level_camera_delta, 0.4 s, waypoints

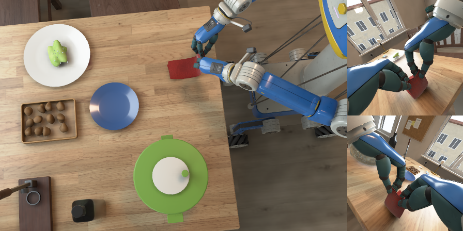R 103 1303 508, -5 94 -33, -91 -18 -38, 0, tips 16 40 125, 22 55 127, 4 54 126. L 110 1303 458, -12 94 31, 97 18 -16, 0, tips 15 -45 125, 21 -61 125, 5 -58 127. Base. Camera 2160, 0 98 21, 100 0 0

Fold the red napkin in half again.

R461511496502500480500t501523490i497481492m500490495 L458511496502500479500t502476490i499512496m499512495 B500500500
